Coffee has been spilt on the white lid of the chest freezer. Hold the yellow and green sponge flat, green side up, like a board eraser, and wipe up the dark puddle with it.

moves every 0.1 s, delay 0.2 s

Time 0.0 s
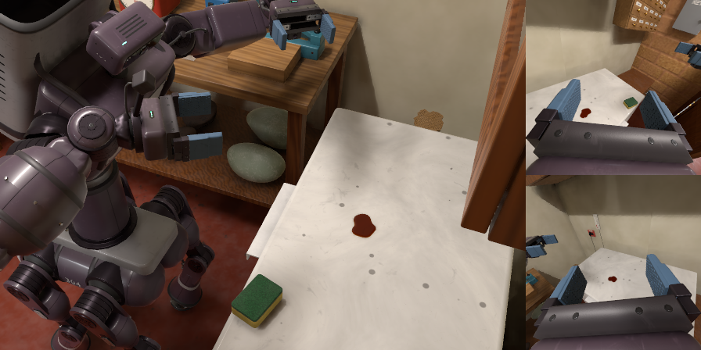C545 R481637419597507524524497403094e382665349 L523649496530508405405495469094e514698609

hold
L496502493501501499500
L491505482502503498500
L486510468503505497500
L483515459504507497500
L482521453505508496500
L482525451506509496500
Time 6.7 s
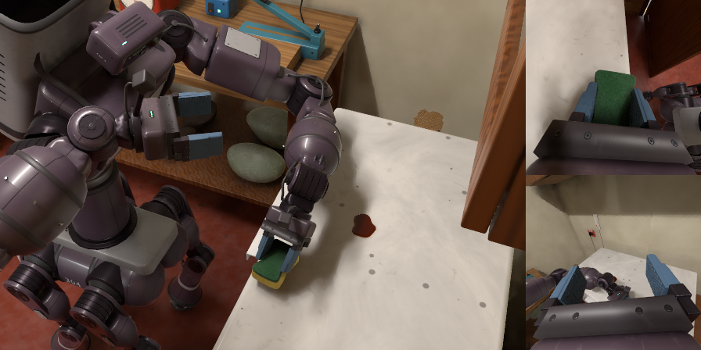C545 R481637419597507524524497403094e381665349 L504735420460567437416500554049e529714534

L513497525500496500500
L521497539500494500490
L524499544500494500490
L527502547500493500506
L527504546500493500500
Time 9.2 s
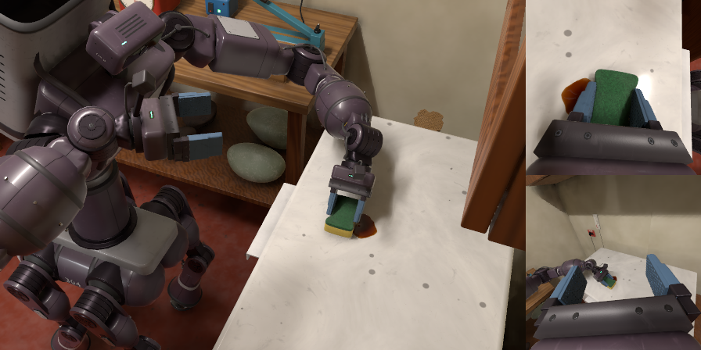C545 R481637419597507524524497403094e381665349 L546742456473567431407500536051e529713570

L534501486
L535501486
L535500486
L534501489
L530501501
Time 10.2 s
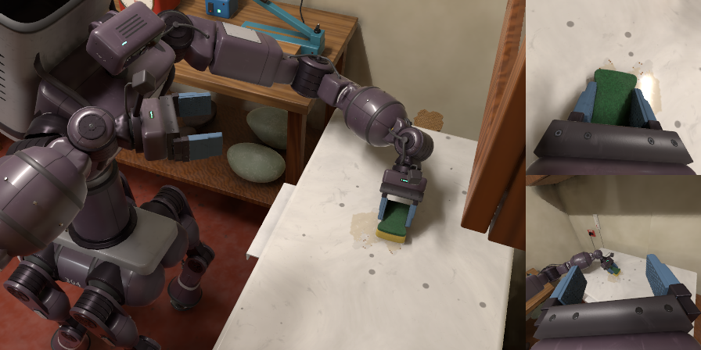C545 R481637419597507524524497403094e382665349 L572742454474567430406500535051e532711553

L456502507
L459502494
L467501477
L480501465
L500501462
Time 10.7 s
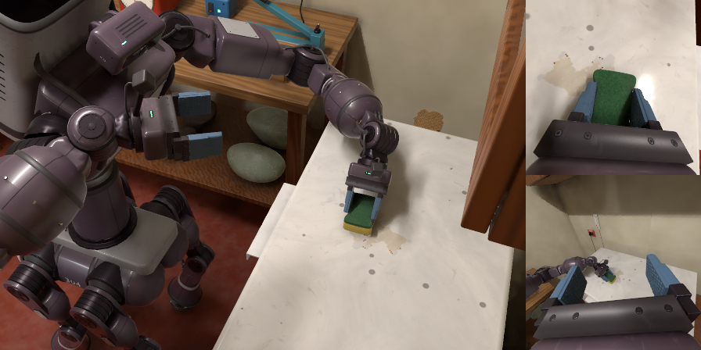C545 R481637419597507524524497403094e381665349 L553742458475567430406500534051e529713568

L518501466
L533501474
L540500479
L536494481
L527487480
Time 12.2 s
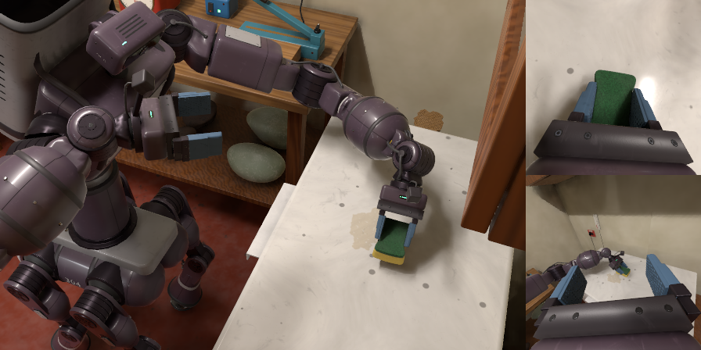C545 R481637419597507524524497403094e382665349 L568734433474567431406500535050e532706537

L475500489500503500500
L461500483500505500500
L456500481500506500500
L452501480500506500500
L451501479500506500500
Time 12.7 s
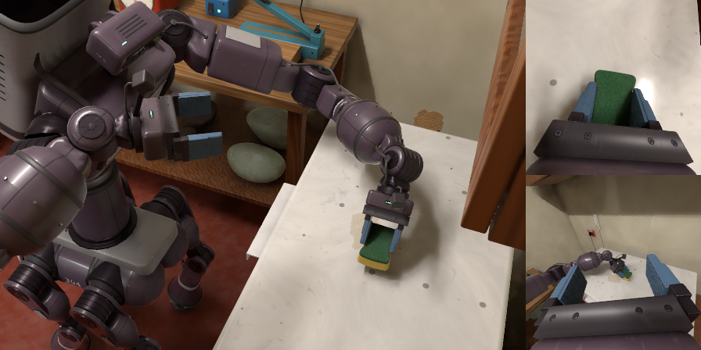C545 R481637419597507524524497403094e381665349 L557734428471567432408500540050e532707537

L450501479500506501500
L450501478500507500500
L450502479500507500500
L451502479500507500500
L451503479500506500500
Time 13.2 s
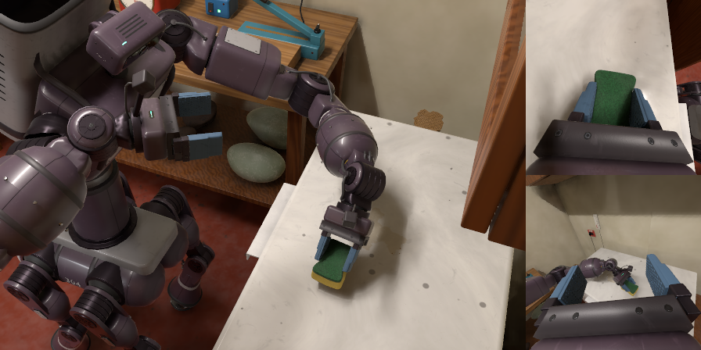C545 R481637419597507524524497403094e382665349 L533734418464567436413500549050e530710532

L451503478500506500500
L451505479500506500500
L453506480500506500500
L459508483500504500500
L466509486500503501500
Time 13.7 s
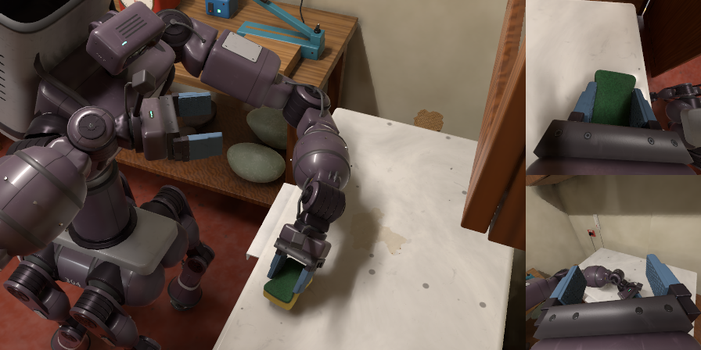C545 R481637419597507524524497403094e382665349 L508736407457567440419500558050e527712522

L476512490
L485512493
L493508497
hold
L500501500
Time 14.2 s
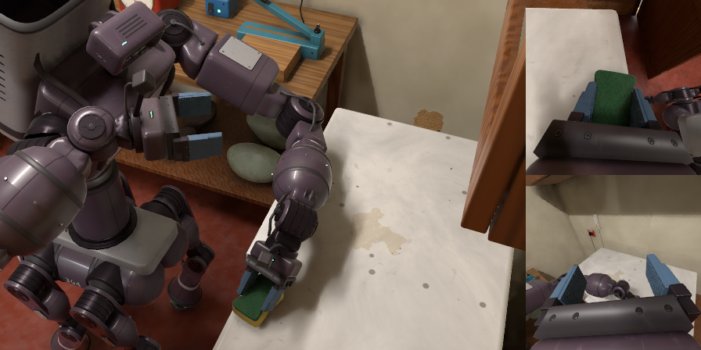C545 R481637419597507524524497403094e382665348 L495741401454567441421500561051e522715514

hold
hold
L500501500500500499527
hold
L500501500500500500500
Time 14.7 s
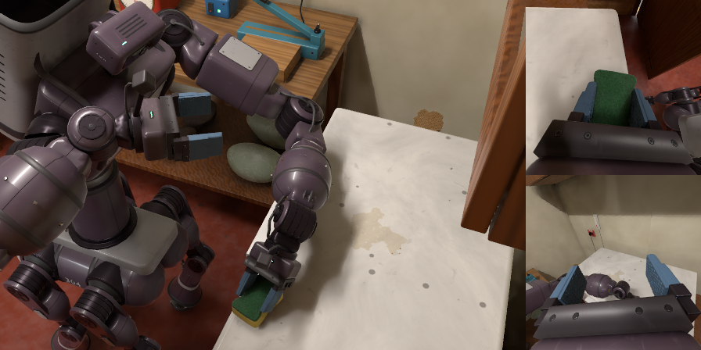C545 R481637419597507524524497403094e382665348 L495741401454567441421500561051e522715514

hold
hold
hold
hold
hold
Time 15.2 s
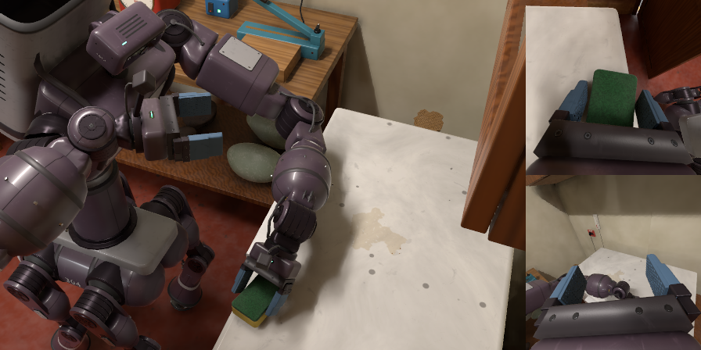C545 R481637419597507524524497403094e382665348 L495742401454567442421500561078e522716514

L501492501500500500512
L504481505
L508467510
L511459515
L513456517500500500503
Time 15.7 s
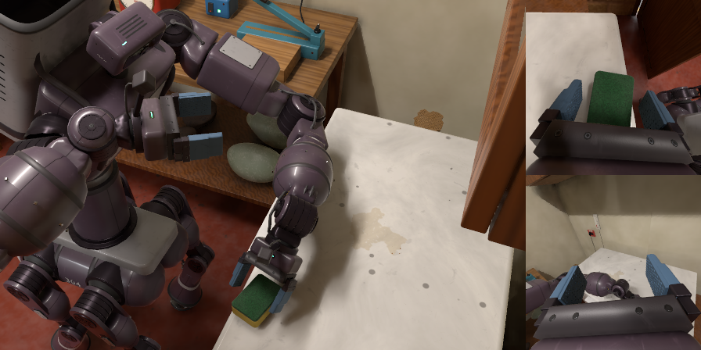C545 R481637419597507524524497403094e382665349 L495738402454567441421500561090e523714515

L515459519
L514466518
L512473516
L507483511
L504491505
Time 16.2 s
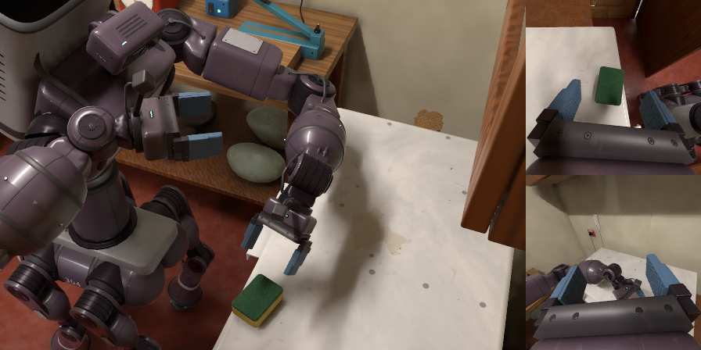C545 R481637419597507524524497403094e381665348 L502717411455567441421500561093e529704522

hold
hold
hold
hold
hold
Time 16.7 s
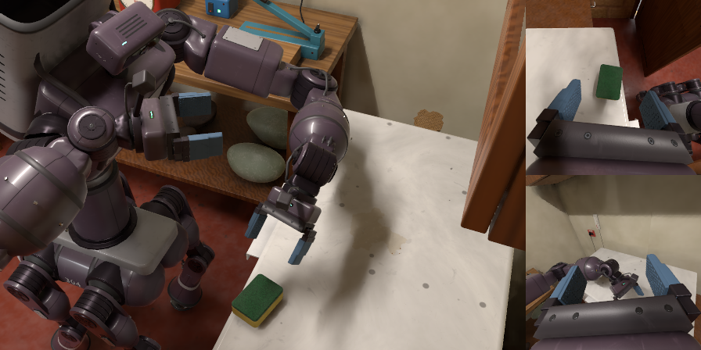C545 R481637419597507524524497403094e382665348 L504714413455567442421500561093e531702524

hold
hold
hold
hold
hold
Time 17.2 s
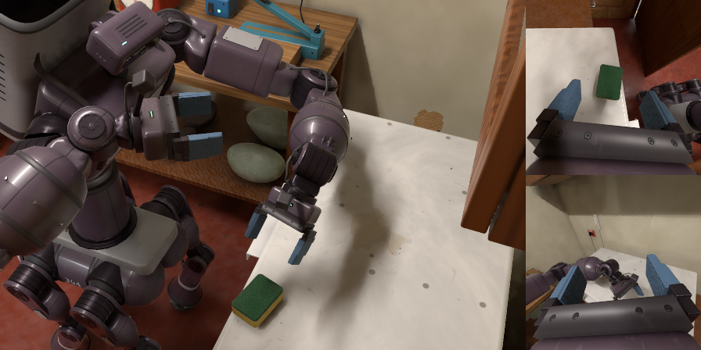C545 R481637419597507524524497403094e382665349 L504714413455567442421500561093e531702524

hold
hold
hold
hold
hold
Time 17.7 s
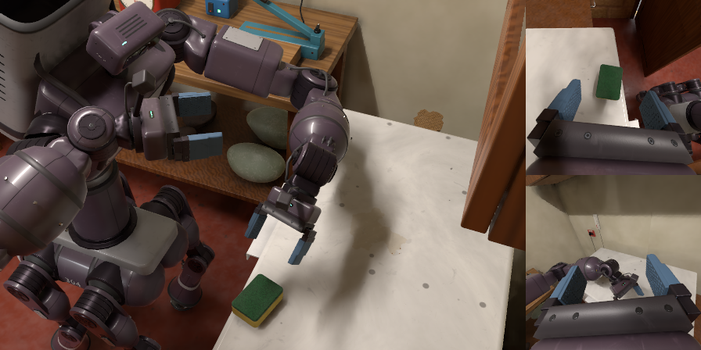C545 R481637419597507524524497403094e382665349 L504714413455567442421500561093e531702524

hold
hold
hold
hold
hold
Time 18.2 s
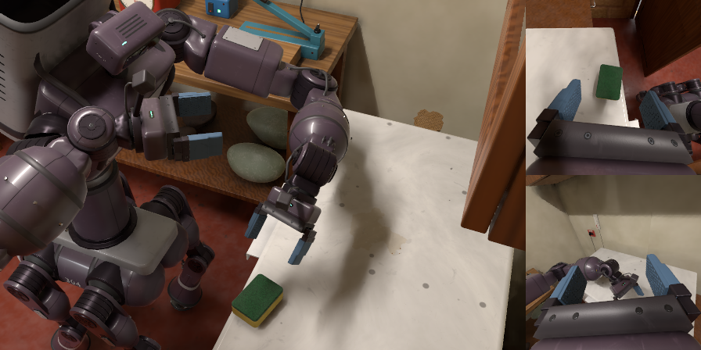C545 R481637419597507524524497403094e382665349 L504714413455567442421500561093e531702524

done
